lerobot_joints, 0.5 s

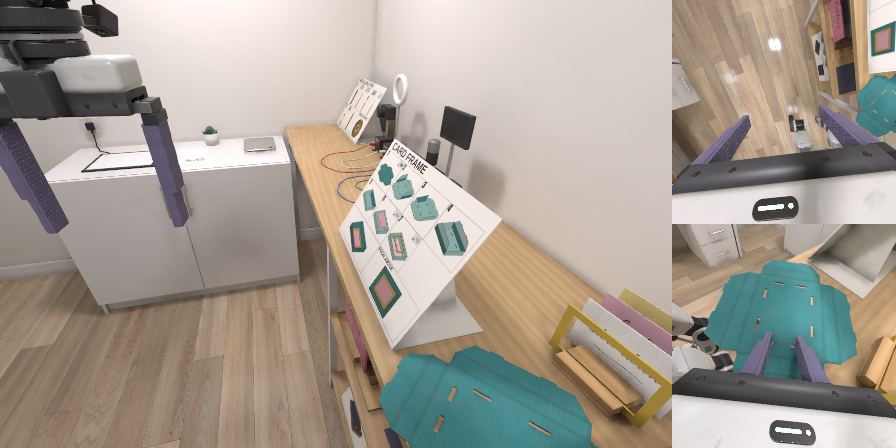R joints 79 117 -116 132 -63 27 -67, 296 -324 17, 48 52 -70, 74 -67 0, 43. L joints 113 34 -81 75 -76 115 -134, 498 216 320, 0 0 -100, 0 -100 0, 128. Torso joints 365. Base. Head -5 32. Camera 159 -8 506, 85 -8 -53, -10 -100 0
{"right_j1.pos": 78.6, "right_j2.pos": 117.2, "right_j3.pos": -116.2, "right_j4.pos": 131.5, "right_j5.pos": -62.9, "right_j6.pos": 26.7, "right_j7.pos": -66.9, "right_grip.pos": 34, "left_j1.pos": 112.7, "left_j2.pos": 33.6, "left_j3.pos": -81.0, "left_j4.pos": 74.9, "left_j5.pos": -76.1, "left_j6.pos": 115.2, "left_j7.pos": -134.0, "left_grip.pos": 100, "t1.pos": 365.1, "forward.pos": 0.0, "left.pos": 0.0, "turn_left.pos": 0.0, "pan.pos": -5.5, "tilt.pos": 31.9}

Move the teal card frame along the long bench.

{"right_j1.pos": 77.6, "right_j2.pos": 118.9, "right_j3.pos": -112.3, "right_j4.pos": 133.2, "right_j5.pos": -63.2, "right_j6.pos": 28.9, "right_j7.pos": -64.6, "right_grip.pos": 34, "left_j1.pos": 112.7, "left_j2.pos": 33.6, "left_j3.pos": -81.0, "left_j4.pos": 74.9, "left_j5.pos": -76.1, "left_j6.pos": 115.2, "left_j7.pos": -134.0, "left_grip.pos": 100, "t1.pos": 365.1, "forward.pos": 0.0, "left.pos": 0.0, "turn_left.pos": 0.0, "pan.pos": -5.5, "tilt.pos": 31.9}
